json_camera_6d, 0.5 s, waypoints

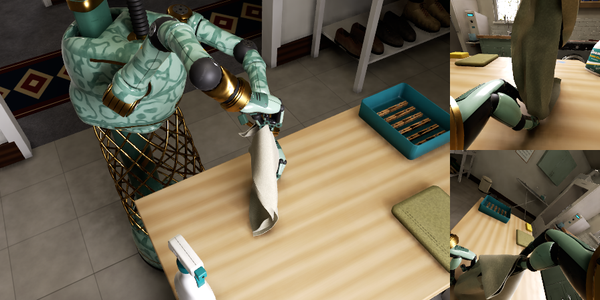R 90 -45 819, 16 60 79, 99 -10 -13, 0, tips 12 33 105, 15 43 105, 5 38 53. L 102 78 1048, -40 91 15, -79 -42 45, 17, tips 13 -18 105, 13 -59 105, 5 -37 62. Camera 1626, -6 -68 -73
{"right": {"position": [0.090, -0.045, 0.819], "rotation": [-0.002, -0.797, 0.604, 0.987, -0.098, -0.126], "gripper": 0.000, "thumb": [0.012, 0.033, 0.105], "index": [0.015, 0.043, 0.105], "middle": [0.005, 0.038, 0.053]}, "left": {"position": [0.102, 0.078, 1.048], "rotation": [-0.474, -0.062, -0.878, -0.786, -0.420, 0.454], "gripper": 0.017, "thumb": [0.013, -0.018, 0.105], "index": [0.013, -0.059, 0.105], "middle": [0.005, -0.037, 0.062]}}

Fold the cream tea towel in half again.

{"right": {"position": [0.090, -0.045, 0.819], "rotation": [-0.002, -0.797, 0.604, 0.987, -0.098, -0.125], "gripper": 0.000, "thumb": [0.014, 0.053, 0.097], "index": [0.017, 0.023, 0.095], "middle": [0.005, 0.038, 0.053]}, "left": {"position": [0.102, 0.078, 1.047], "rotation": [-0.474, -0.062, -0.878, -0.786, -0.420, 0.454], "gripper": 0.003, "thumb": [0.013, -0.029, 0.104], "index": [0.013, -0.050, 0.105], "middle": [0.005, -0.036, 0.062]}}
